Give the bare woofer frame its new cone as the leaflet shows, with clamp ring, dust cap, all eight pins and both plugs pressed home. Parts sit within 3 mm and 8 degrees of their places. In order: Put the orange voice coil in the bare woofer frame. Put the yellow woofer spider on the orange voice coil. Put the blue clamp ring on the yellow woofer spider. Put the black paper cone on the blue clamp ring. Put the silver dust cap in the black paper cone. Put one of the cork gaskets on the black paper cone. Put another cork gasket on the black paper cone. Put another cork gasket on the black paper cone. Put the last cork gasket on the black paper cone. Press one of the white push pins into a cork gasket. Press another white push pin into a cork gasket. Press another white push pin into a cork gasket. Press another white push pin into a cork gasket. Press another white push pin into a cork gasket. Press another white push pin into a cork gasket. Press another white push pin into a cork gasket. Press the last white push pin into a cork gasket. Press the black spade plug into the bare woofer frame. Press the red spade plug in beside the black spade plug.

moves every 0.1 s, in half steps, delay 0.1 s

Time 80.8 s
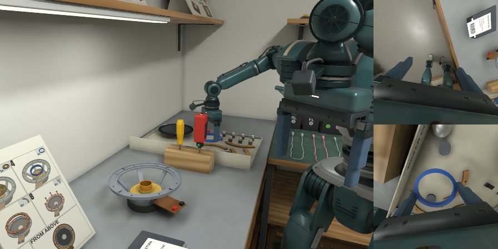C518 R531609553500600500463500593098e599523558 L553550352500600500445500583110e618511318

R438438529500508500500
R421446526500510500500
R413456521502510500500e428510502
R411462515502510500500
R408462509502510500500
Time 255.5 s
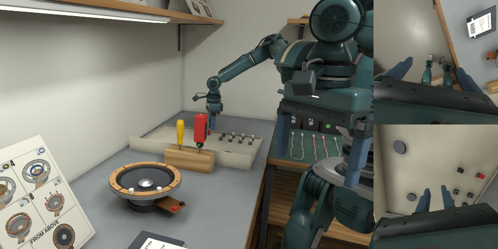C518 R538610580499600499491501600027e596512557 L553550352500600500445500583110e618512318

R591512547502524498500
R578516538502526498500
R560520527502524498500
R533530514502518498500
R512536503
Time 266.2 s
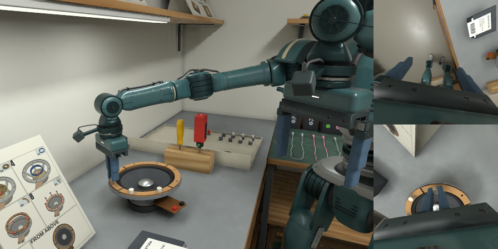C518 R451603439502600496436504577013e514541481 L553550352500600500445500583110e618511318

R500506500
R500506498
R500508498
R500510500
R500508500
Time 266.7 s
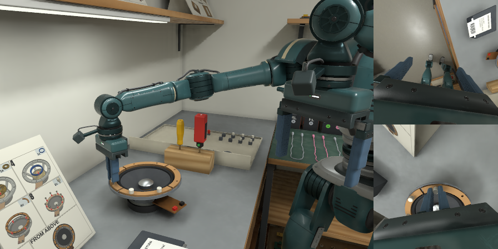C518 R451604439502600497436504577013e514541480 L553550352500600500445500583110e618511318

R500508500
R500510500
R500512500
R500512500
R500514500
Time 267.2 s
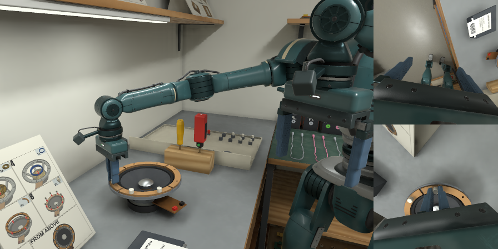C518 R451605439502600496436504577013e514541480 L553550352500600500445500583110e618511318

R500516500
R500516500
R500516500
R500516500
hold
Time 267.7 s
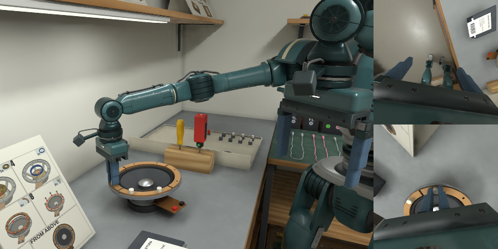C518 R451606439502600496436504577013e514542480 L553550352500600500445500583110e618511318

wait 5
R500512500
R500508500
R500504500
R500502500e498492502
R500500500
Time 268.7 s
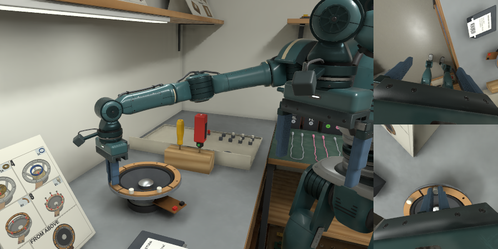C518 R451606439502600497436504577013e514542480 L553550352500600500445500583110e618511318

R500496500
hold
hold
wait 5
R500500500
hold
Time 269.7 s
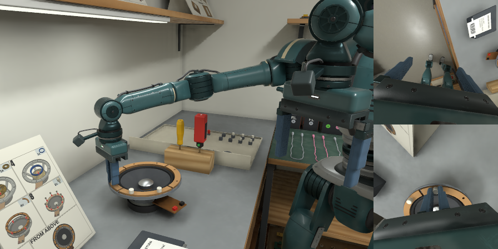C518 R451606439502600497436504577013e514541480 L553550352500600500445500583110e618511318

hold
hold
R500500500500500500515
hold
hold
hold
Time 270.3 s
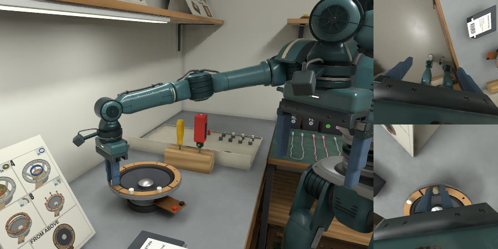C518 R451606439502600497436504577027e514541480 L553550352500600500445500583110e618511318

hold
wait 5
R500486500
R500472502
R503464510500502500500
R507464524500504500500
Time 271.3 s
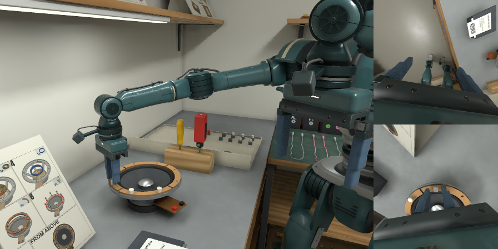C518 R451603439502600497436504577028e513540481 L553550352500600500445500583110e618511318

R513476553500506500500
R519492583500506500500
R523498599500506500500
R526496601500504498500
R527496599500504498500
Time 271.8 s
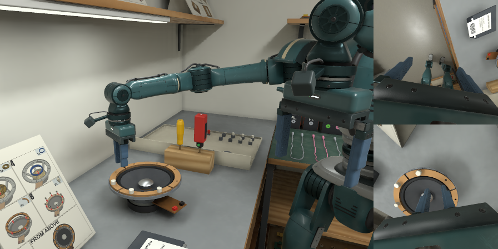C518 R455598456501600497440503580028e516538501 L553550352500600500445500583110e618511318

R527500595500504498500
R527502597500504500500
R529500599500504500500e540478574
R530498601
R532498600500504498500
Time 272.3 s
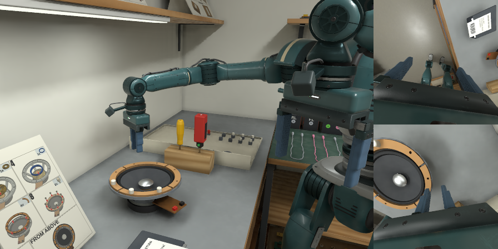C518 R463598483501600497443503582028e526535524 L553550352500600500445500583110e618511318

R533500598
R533498596502504500500
R535498594502510500500
R537498592500516498500
R539496590500522498500
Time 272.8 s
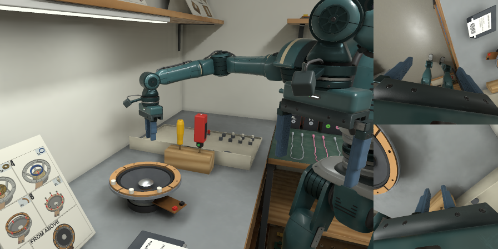C518 R472597510501600497448503585028e540528540 L553550352500600500445500583110e618511318

R543494588500526500500
R545494588500528500500
R547496592500526498500e554476529
R553500589500518498500
R561504585
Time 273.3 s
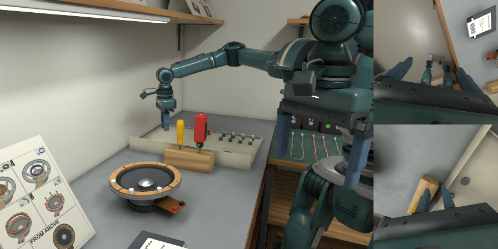C518 R484596535501600497469504595028e554520550 L553550352500600500445500583110e618511318

R567506582502502500500
R570508576500502500500
R574512570500502498500
R576518564500502498500e557486511
R579518558
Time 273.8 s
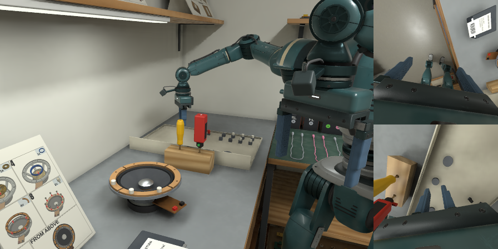C518 R503598557502600497474504596028e570512555 L553550352500600500445500583110e618511318

R581516556500502500500
R581516558
R579516558502502498500
R581518560500504498500
R581518560500504500500
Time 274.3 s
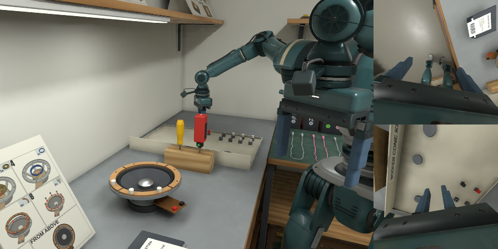C518 R525603573502600497475503597028e585509557 L553550352500600500445500583110e618511318

R581518560502510500500
R583518559502518500500
R583516559502524500500
R581514560502526500500
R579516558502526500500
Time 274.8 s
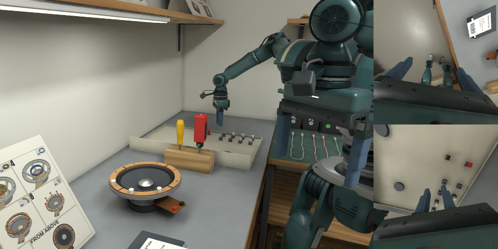C518 R548608590502600498488503599028e599511557 L553550352500600500445500583110e618511318

R575518556504528502500
R563524545504528502500
R548530533502526500500
R525536519502518500500
R506538508502510500500
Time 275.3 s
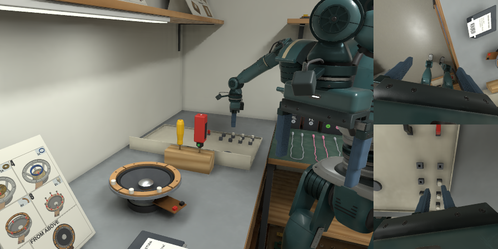C518 R566614603500600499514501599028e607517557 L553550352500600500445500583110e618511318

R498528502
R498516500
hold
hold
hold
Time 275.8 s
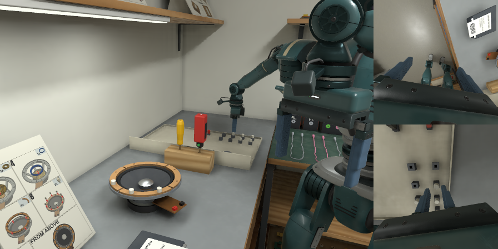C518 R567620604500600500518500598028e605521557 L553550352500600500445500583110e618511318

R500500500
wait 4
R500502500
R498506504
R498508506
R498510504
R500510502
R500512500
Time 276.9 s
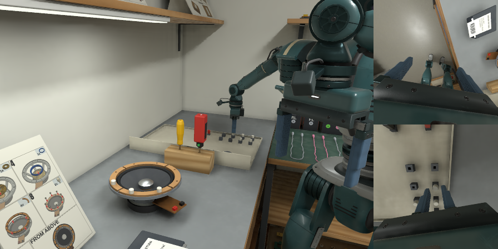C518 R567622605500600500518500598028e605523557 L553550352500600500445500583110e618511318

R502512500
R500510500
R500506500
R500504500
hold
